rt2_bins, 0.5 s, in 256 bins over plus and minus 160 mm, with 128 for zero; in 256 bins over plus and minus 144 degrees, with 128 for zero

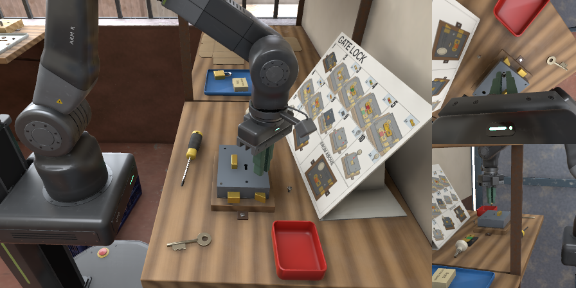R 504 -60 105, 0 0 -100, -70 -71 0, 9. Camera 436 -558 537, -4 80 -60, 100 4 -1

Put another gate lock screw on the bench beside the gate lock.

0 163 120 109 128 128 80 254
